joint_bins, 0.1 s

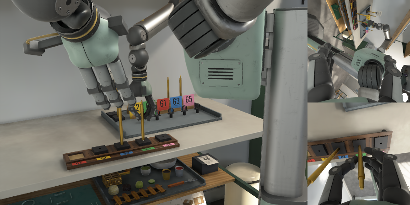R joints 106 53 -122 128 -69 -4 -57, 397 -257 138, 0 0 -100, -78 -62 0, 7, tips 0 -9 145, 23 22 147, 0 15 145, -23 22 147. L joints 55 143 -61 129 -40 85 -132, 205 366 450, 11 -87 -47, 24 -44 87, 126, tips 0 76 145, 23 -74 147, 0 -74 147, -23 -74 147. Torso joints 850. Base. Camera -36 872 527, 31 -91 -27, -95 -31 -3

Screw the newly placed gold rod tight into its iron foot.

130 128 127 128 128 129 170 0 128 128 128 128 128 128 128 128 128 128 128 128 128 128 129 128 128 129 129 255 128 128 128 128 128 128 128 128 128 128 128 128 127 128 128 128
